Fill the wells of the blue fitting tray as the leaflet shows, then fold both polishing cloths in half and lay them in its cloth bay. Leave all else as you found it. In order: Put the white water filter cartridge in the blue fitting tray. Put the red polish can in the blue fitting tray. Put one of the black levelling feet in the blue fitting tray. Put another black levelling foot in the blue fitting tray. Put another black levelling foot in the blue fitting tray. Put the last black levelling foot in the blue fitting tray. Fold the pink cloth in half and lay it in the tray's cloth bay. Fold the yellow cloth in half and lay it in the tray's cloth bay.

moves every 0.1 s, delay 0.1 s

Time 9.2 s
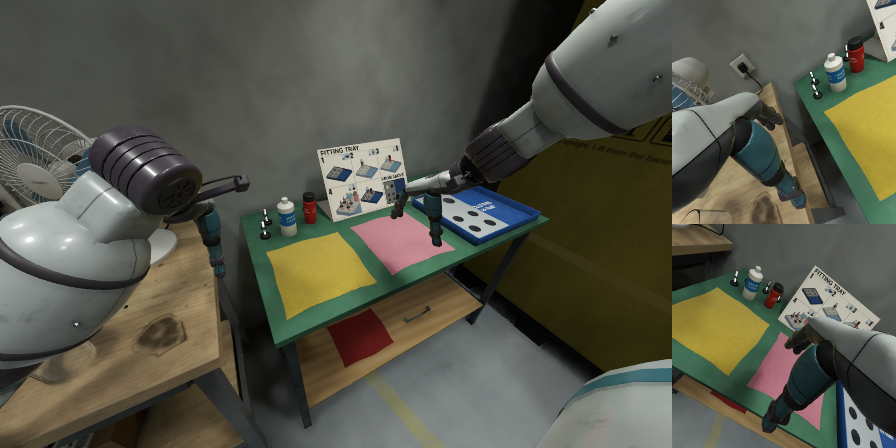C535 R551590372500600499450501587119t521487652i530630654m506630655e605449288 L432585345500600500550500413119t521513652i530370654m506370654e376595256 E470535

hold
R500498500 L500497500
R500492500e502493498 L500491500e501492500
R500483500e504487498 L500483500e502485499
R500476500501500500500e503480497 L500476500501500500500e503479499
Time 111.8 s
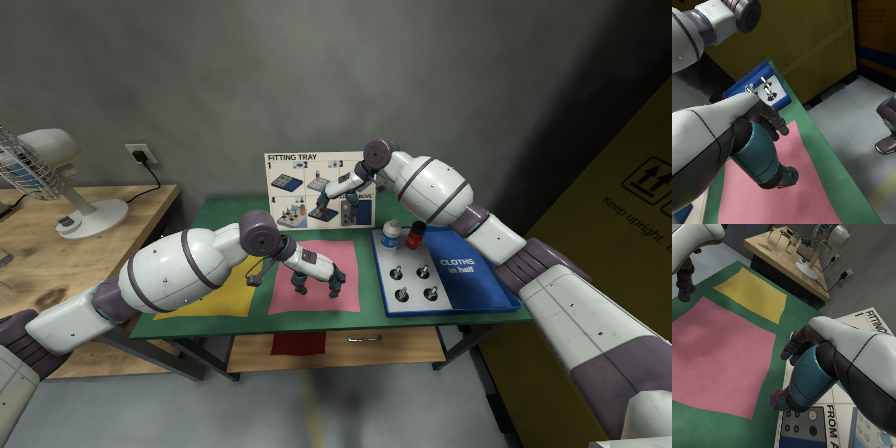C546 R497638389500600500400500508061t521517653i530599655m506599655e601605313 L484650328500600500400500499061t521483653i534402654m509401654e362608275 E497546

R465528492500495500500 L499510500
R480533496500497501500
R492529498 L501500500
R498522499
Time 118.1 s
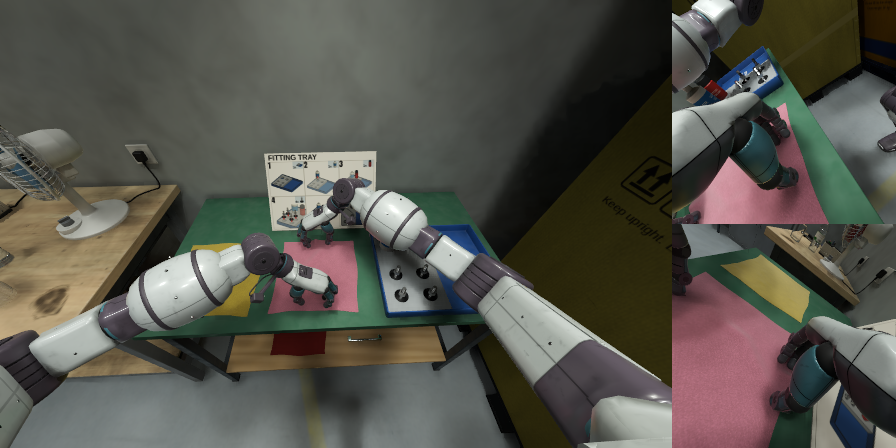C546 R479669387499600500400499495052t521516653i534588655m509587655e584617312 L482668329502600500400502495054t521484653i534408655m509412655e362613269 E497546

R496504500m500494500 L504504501m500506500
R496505500m500494500 L505504501
R495504500m500494500 L505503501t500496500m500504500
R495504500m500494500 L505503501i500498501m500505500
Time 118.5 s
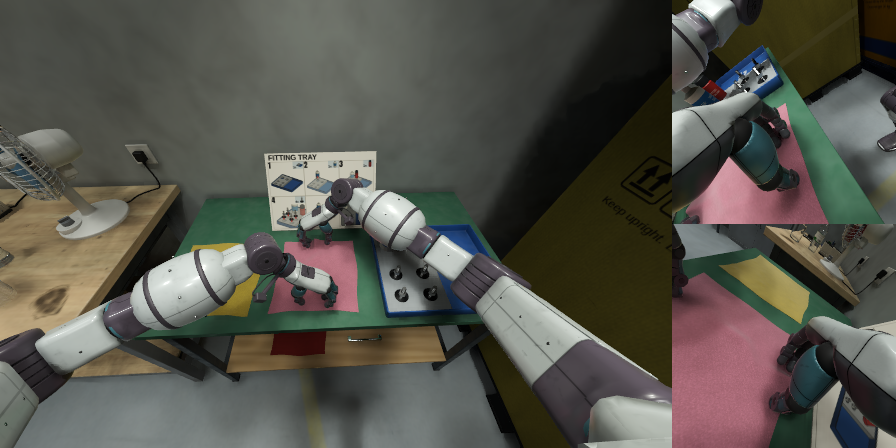C546 R477669387499600500400499495050t521513653i533585655m510581655e583617313 L484668329501600500400501495053t521488653i534410654m509419654e363614270 E497546

R495504500m500494500 L506503501t500496500m501505500
R495504499i500502500m500494500 L506503501m501504500
R495504499m500494500 L506503501m500505500
R495504499m500494500 L506503501m500505500
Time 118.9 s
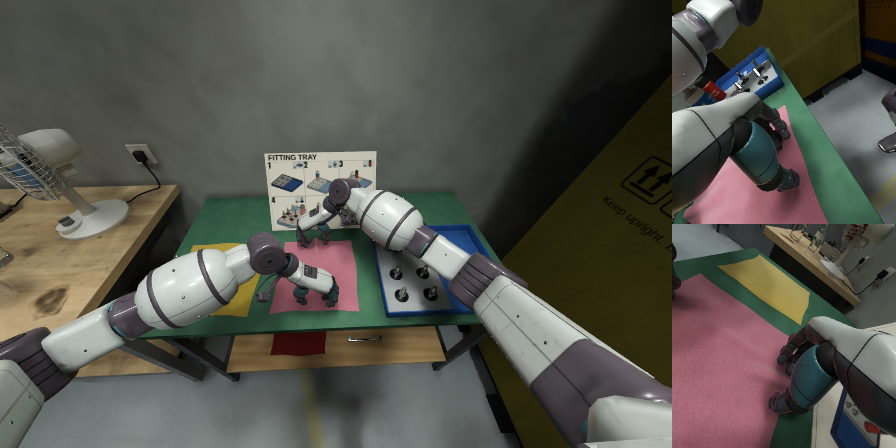C546 R475669386499600500400499495048t521512653i534586655m509574655e581617313 L485668329501600500400501495050t521489653i533412654m509425654e364615271 E497546

R495505499m500494500 L507503502m500505500
R495505499m500494500 L506503502m500505500
R494504499m500494500 L506504501m500505500
Rm500494500 L505504501m500505500
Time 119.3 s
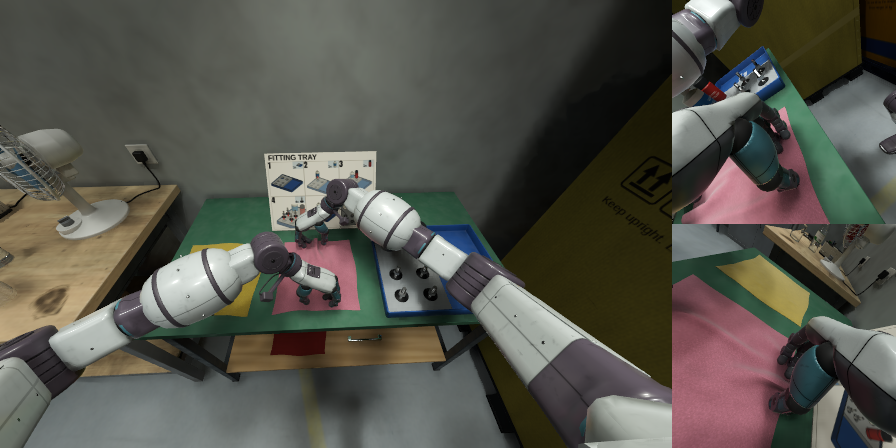C546 R474669386499600500400499495044t521512653i533586654m509567655e580617313 L487668330501600500400501495047t521489653i533412654m509431654e366616272 E497546

R497505500t501511500i500498500m499498499 L503503501m500505500
Rt501521498i500494499m499496497 Lm500505500
Rt502530496i499489498m499492495 L501504501t501490500i500501500m500502499
R500504500t502531495i499488497m499491495 Lt501481499i500507499m499505497
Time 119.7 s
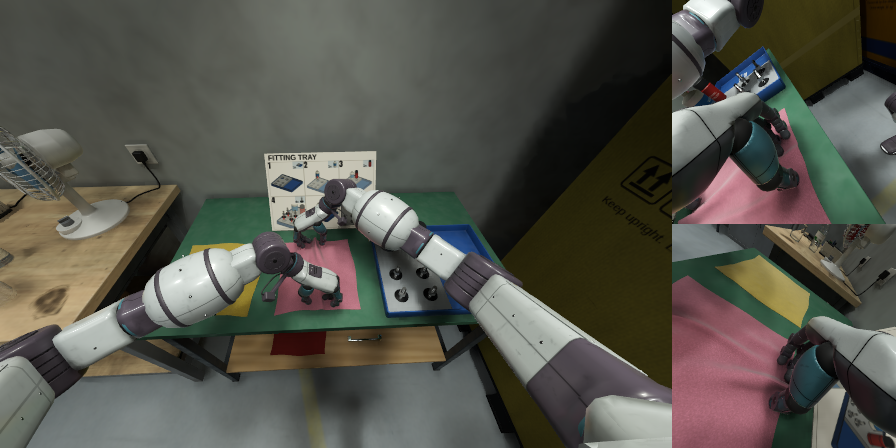C546 R472669386500600500400500495038t521515653i533584654m509561653e579617314 L488668330501600500400501495043t521487653i533411654m509437655e366616272 E497546

Rt502526495i499490498m499491497 Lt502472497i499511498m498509495
R499503501t502516497i500492499m499495499 Lt502470496i499512498m499509496
R499503501t501513497 Lt502473495i499510498m499508497
R500504501t501515496i500495499 L502503500t502482496i499508499m500505499
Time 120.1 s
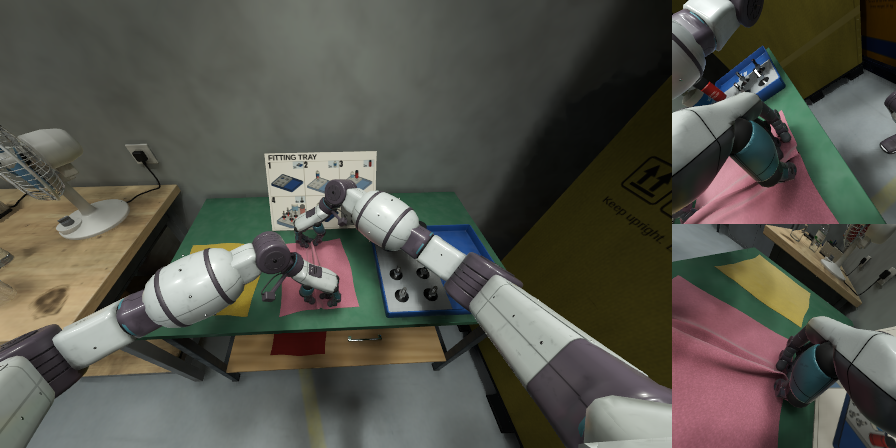C546 R473669386500600500400500495004t523538651i532570652m508554651e579617313 L488668330501600500400501495016t522469652i533421653m508445650e367616272 E497546

Rt500515496i499495499 Lt501487497i500507499
R499504500t500515496 Lt501488497i500506499
Rt500515496i499496500 L499503500t500487497i500505500m499504498
Rt500516496m500495497 Lt500486496i500504500
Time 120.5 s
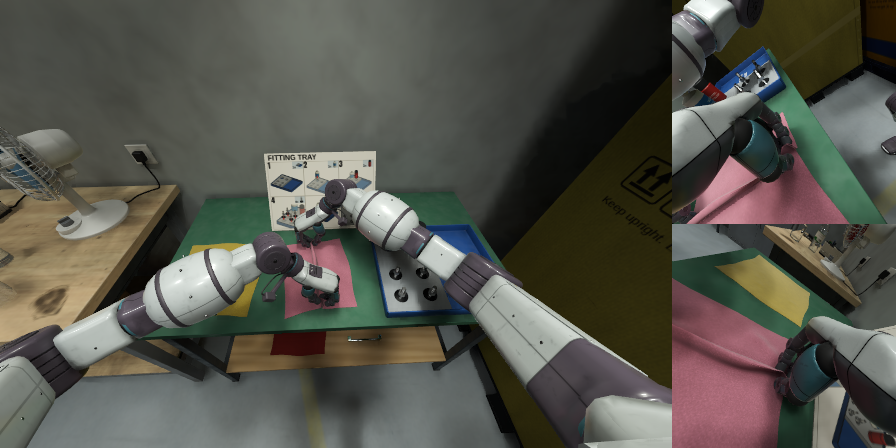C546 R473669386499600500400499495000t524540651i532565651m507555652e579617313 L488668330501600500400501495002t523460651i532430651m509446651e366616272 E497546

Ri500496499 Lt500486496i500504500
Rt500516495 Lt500485496
Rt500517495i500495499 Li499503500
R499501500 L498500500i499503499
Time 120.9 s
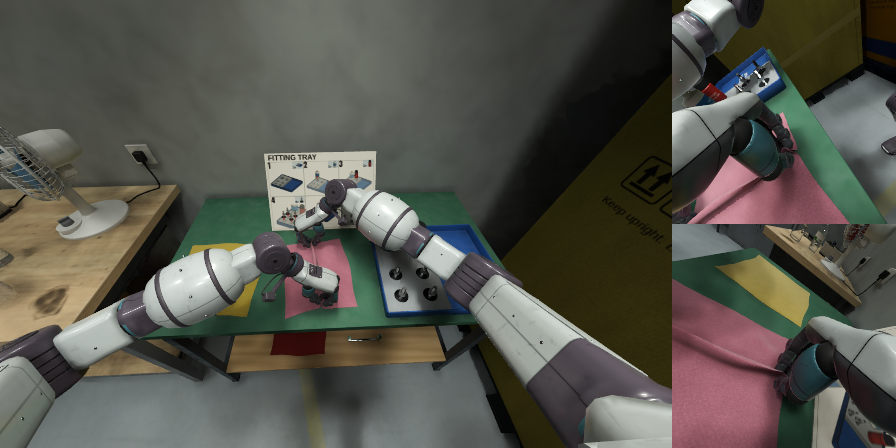C546 R473669386499600500400499495000t524541651i532564652m509556652e579617313 L489668330501600500400501495000t524458651i533434652m509445651e366616272 E497546

R500492500 L497491499t500485495
R502482501i499496498 L495483499
R506474502t500517495 L493475499i500503499
R508476501 L491477498499500501500
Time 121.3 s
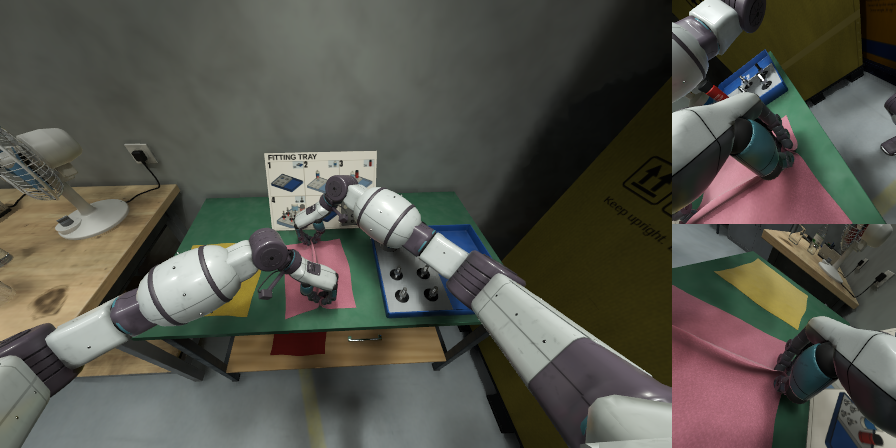C546 R473664386499600500400499495000t524542652i533563652m509557653e580616313 L487663329502600500400502495000t524457651i532435652m509444652e365615272 E497546

R507482501i499495498 L492483498
R505489501 L495489499
R503496502499500499500
hold
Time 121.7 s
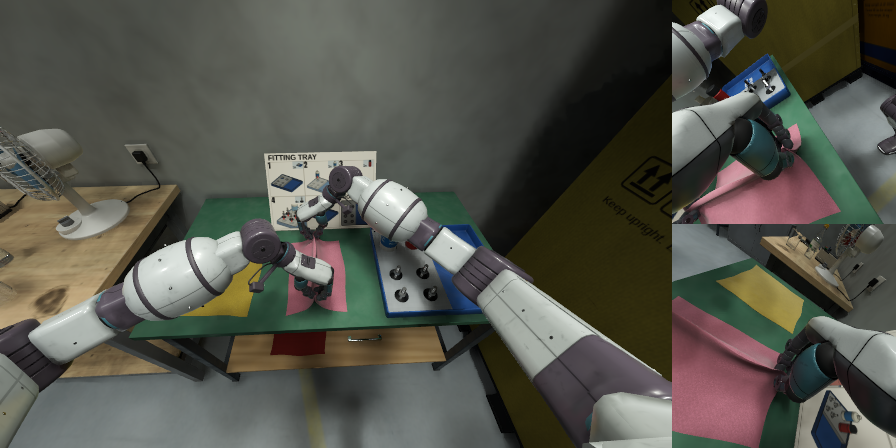C546 R476657386499600500400499495000t525543652i533564652m509557653e583614314 L484656329501600500400501495000t524457651i532435652m509444652e362611273 E497546

hold
hold
R500500500
R500494500 L500494500
R500483500 L499483500500500501500
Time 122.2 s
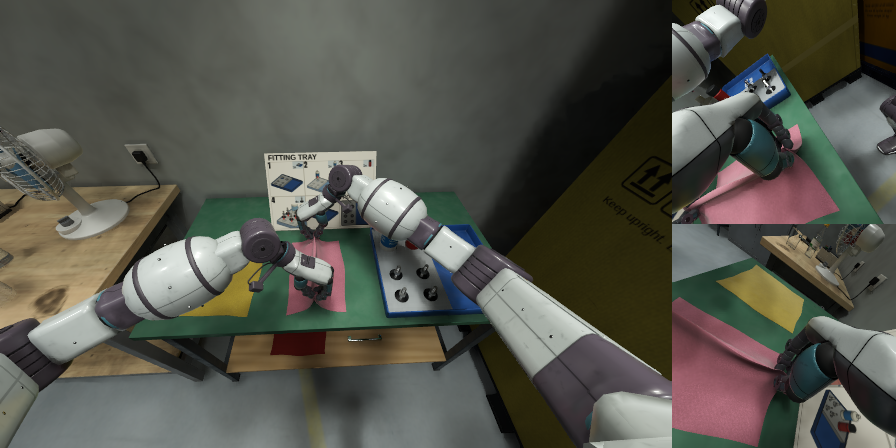C546 R476657386500600499400500495000t525543652i533564652m509557653e583613315 L484656329501600499400501495000t524457651i532435652m509444652e362611273 E497546

R501470500 L499470500
R501460500 L500462499
R504455500 L502457499500500500500
R508454500500500500500e510480509 L506455500
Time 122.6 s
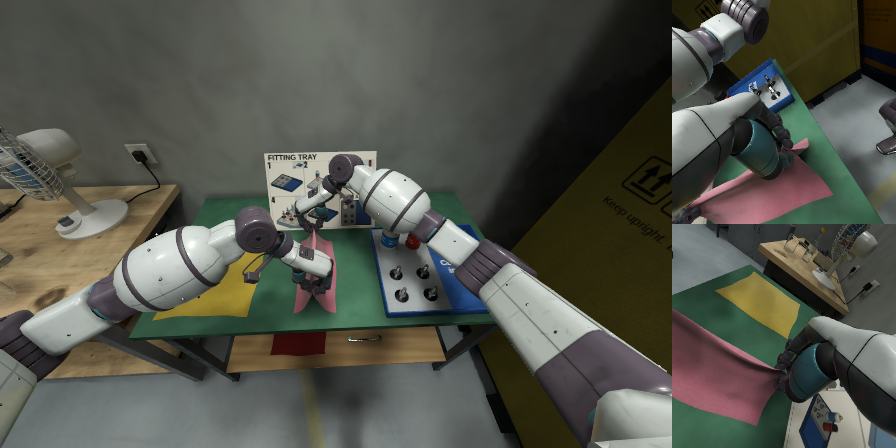C546 R476646386499600500400499496000t525543652i533564652m509557653e584610317 L484645329500600500400500495000t524457651i532435652m509444652e362607276 E497546

R515455501 L514456501
R523457501500500500500 L523458502
R532461501 L531462502500500501500
R539465502 L538465501
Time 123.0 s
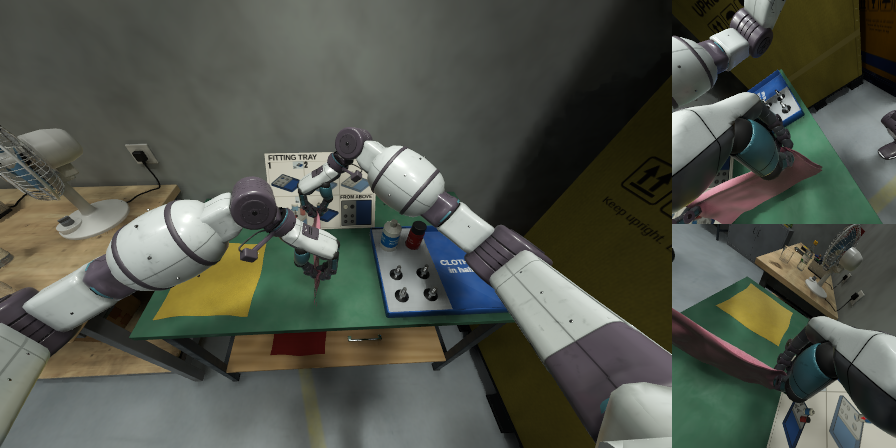C546 R482628387500600501400500496000t525543652i533564652m509557653e590602320 L490626329500600500400500496000t524457651i532435652m509444652e366602285 E497546

R543466502 L542468501e535492539
R544468502 L543469502
R544468502 L543469502
R544470502 L543470502
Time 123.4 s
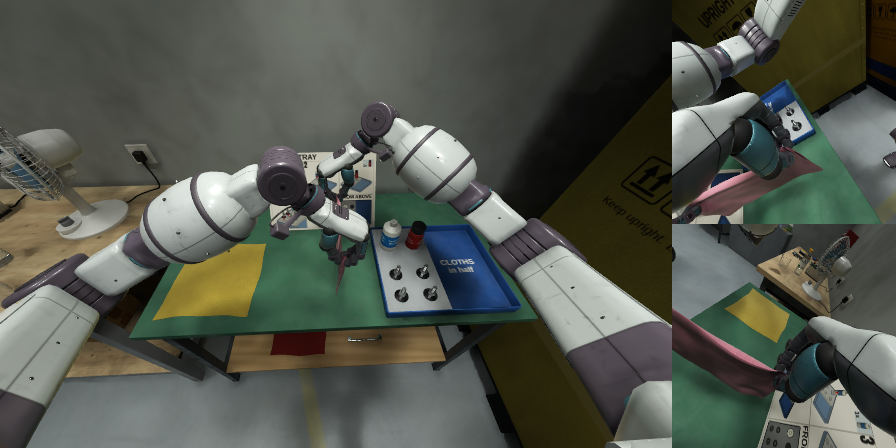C546 R499613387499600501400499496000t525543652i533564652m509557653e600596318 L506612330499600500400499496000t524457651i532435652m509444652e380599301 E497546

R544470502 L543471502
R545471502 L544472502
R547475502e527482492 L546475502
R550479502 L549479502
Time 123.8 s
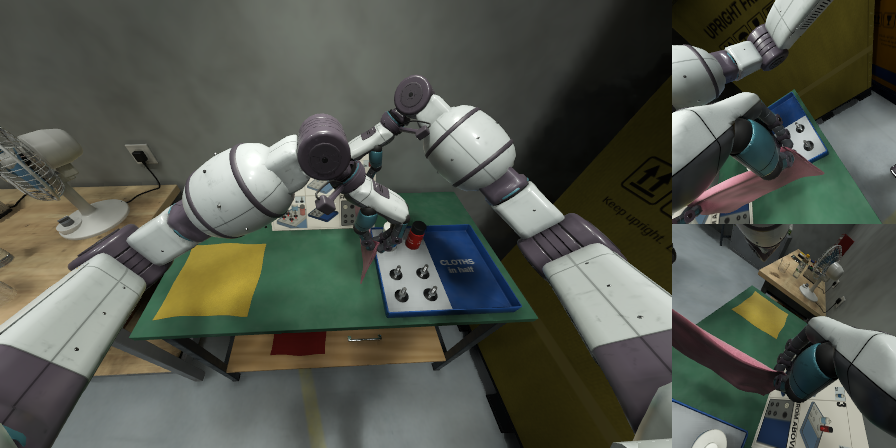C546 R517601388499600500400499496000t525543652i533564652m509557653e611590316 L524600331499600500400499496000t524457651i532435652m509444652e398594315 E497546

R552484502 L551485502
R552490502 L552490502
R553494502 L552495502
R553498502 L553498502
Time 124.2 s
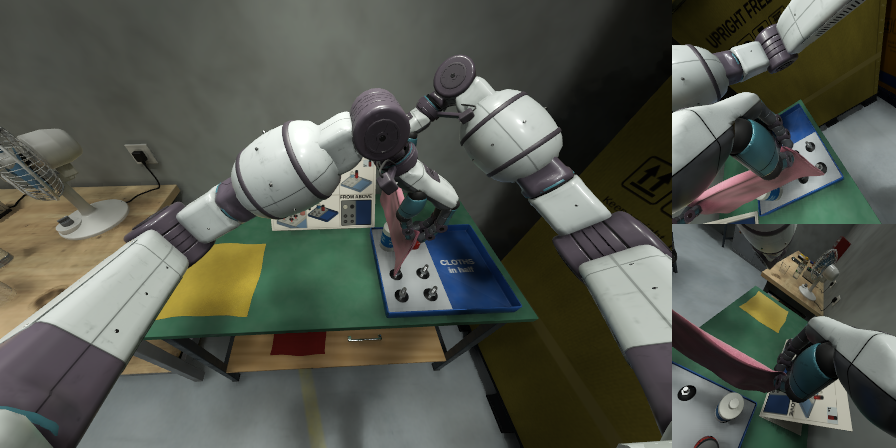C546 R538594389499600500400499496000t525543652i533564653m509557653e622584310 L545593332499600500400499496000t524457651i532435652m509444652e419589325 E497546

R553499502 L553499502
R553500503 L553500502
R552503502e520491484 L552504503
R550508502 L550508503e540493503
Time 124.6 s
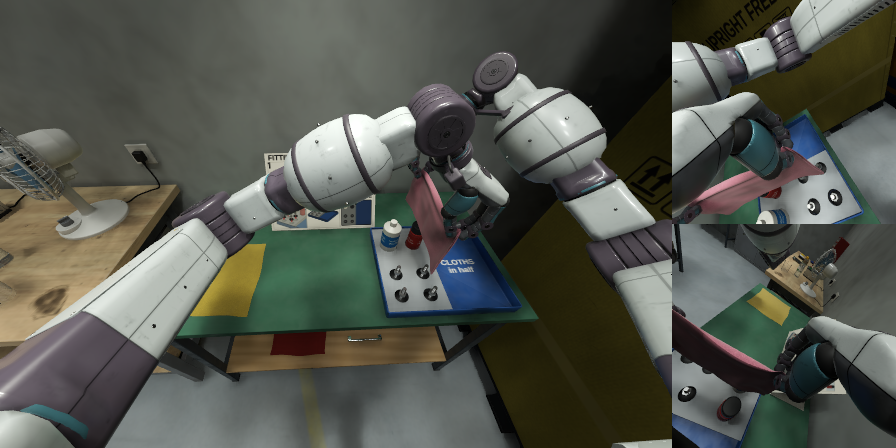C546 R560593390499600500400499496000t525543652i533564653m509557653e631582303 L567592332499600500400498496000t524457651i532435652m509444652e440586329 E497546

R541519502 L540519502e524487504
R525532502500500499500 L525533501e508497501
R511541502 L510543502e498513495
R501546501 L502547500e494526491
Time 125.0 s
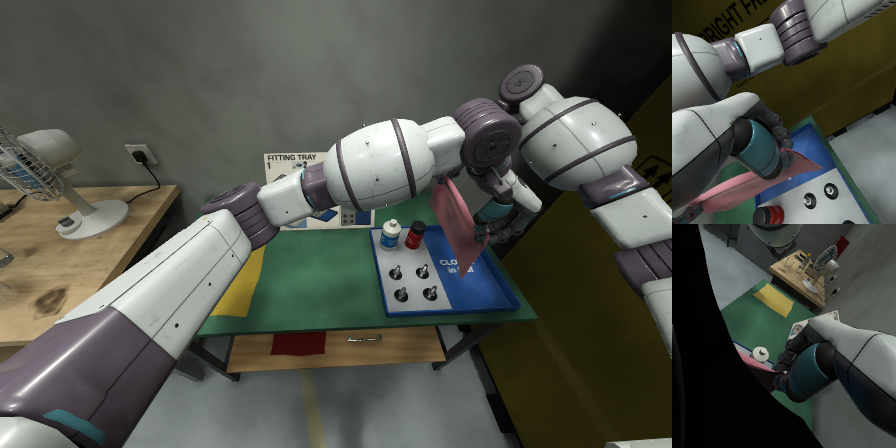C546 R577601391499600500400499496000t525543652i533564653m509557653e636582297 L584600333498600500400498496000t524457651i532435652m509444652e452582331 E497546

R499545501 L499546501e492527490
R500545500 L499547500e492527489
R502545500 L501547500e493525489
R504544500 L503545500e496523490
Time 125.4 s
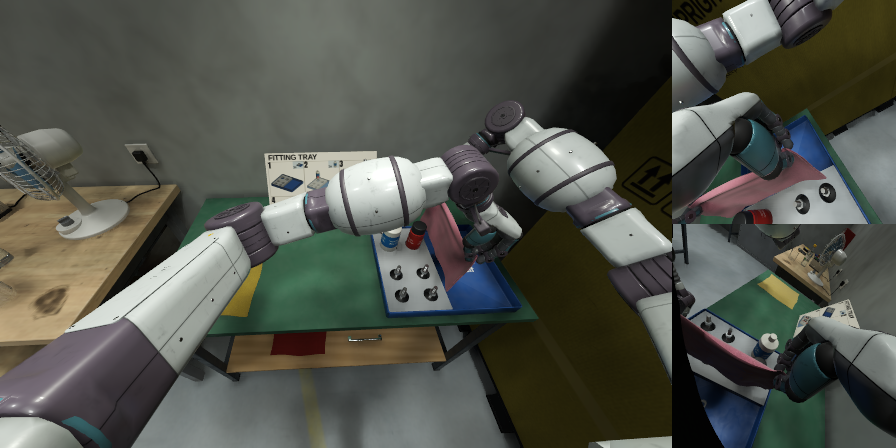C546 R578620391500600500400500496000t525543652i533564653m509557653e637589293 L585619333499600500400499496000t524457651i533435652m509444652e451592327 E497546

R509539501 L508541500e504519491
R517532501 L516533501e512511494
R523525501 L523526500e517493502
R526523501 L526523500e518479508
